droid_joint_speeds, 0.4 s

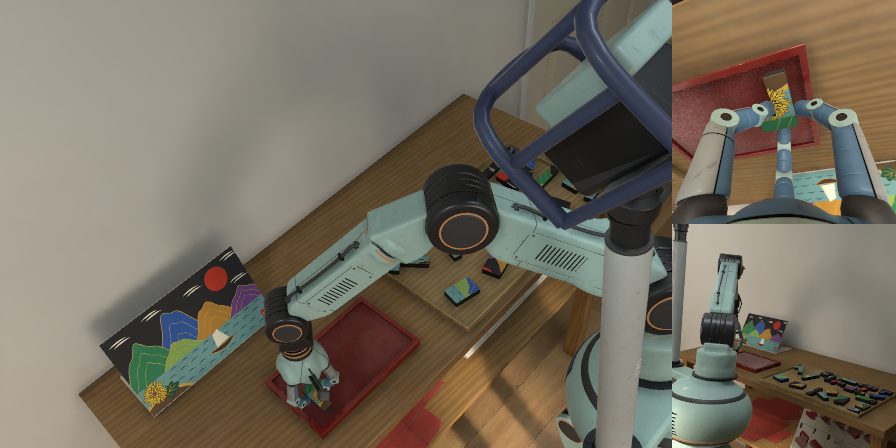R joints -47 46 79 -8 51 7, 388 440 61, 0 -1 -100, 71 70 -1, 25, tips 0 -19 147, 18 11 147, -18 11 147. Torso joints 278. Base. Camera -226 748 1221, 56 -40 -73, -69 -71 -13

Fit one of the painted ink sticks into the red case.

[-0.03, 0.09, -0.10, 0.00, 0.02, 0.03, 0.93, 0.000, 0.000, 0.000, 0.000, 0.000, 0.000, 0.000, 0.000, 0.000, 0.000, 0.000, 0.000, 0.000]
